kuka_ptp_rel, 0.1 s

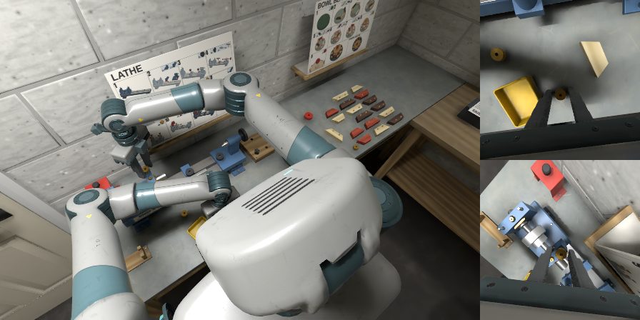R joints 89 4 -90 80 -91 89 -144, 619 80 197, 0 1 -100, 64 -77 0, 38. L joints 70 5 -102 114 66 -86 112, 380 -80 21, 0 0 -100, 0 -100 0, 39. Torso joints 805. Base. Camera 49 83 926, 47 -34 -82, -57 -82 1

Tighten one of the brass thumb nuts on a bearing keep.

; hold
